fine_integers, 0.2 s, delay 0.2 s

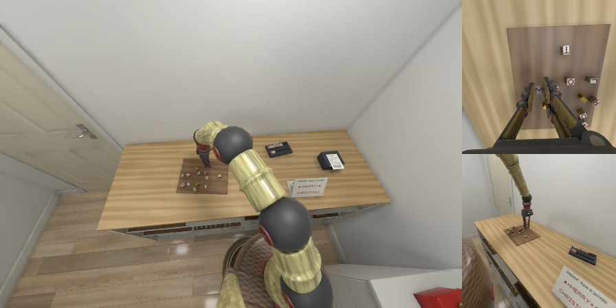R 508 501 921, -1 0 -100, -97 -24 1, 19. Base. Camera 47 218 1833, 53 14 -84, 26 -96 0
50750,50078,92086,24717,-19292,-124,1922,0,0,0

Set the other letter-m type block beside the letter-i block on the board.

51125,49943,90401,25416,-18447,-43,1338,2,21,-1
